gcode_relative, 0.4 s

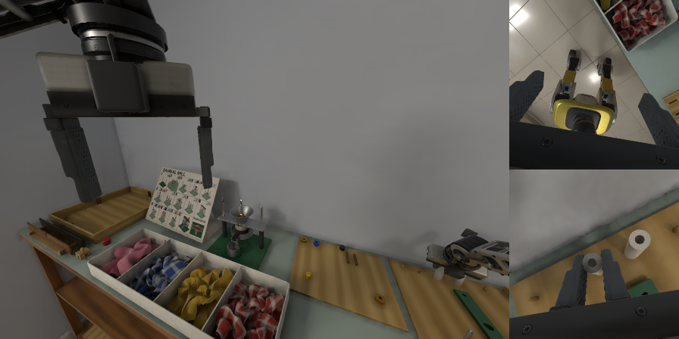R 373 -772 898, 35 -51 -78, -82 -57 0, 18. L 340 31 1315, 0 0 -100, 0 -100 0, 110. Base. Camera 129 -27 1389, 91 -28 -30, -29 -96 0

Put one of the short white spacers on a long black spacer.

T1 G91 G1 X-0.1 Y0.0 Z13.0 A0.0 B0.0 C0.0 S0.0
